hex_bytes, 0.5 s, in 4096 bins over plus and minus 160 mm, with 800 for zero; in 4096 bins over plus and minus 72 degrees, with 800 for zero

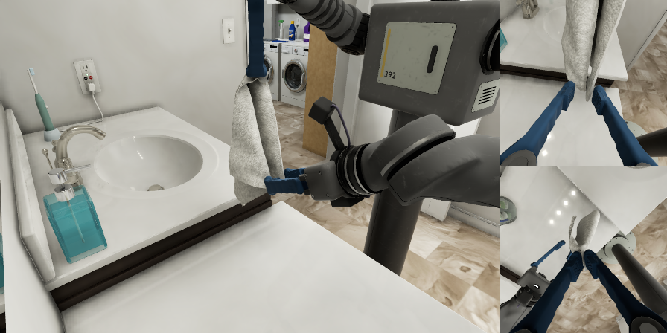R 8 90 517, 0 100 1, 1 -1 100, 3. L 51 274 452, -50 51 70, 81 -1 59, 30. Camera 1301, -1 47 88, 100 3 0

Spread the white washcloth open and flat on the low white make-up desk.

800800800800800800FFF80080C802800800800CCC
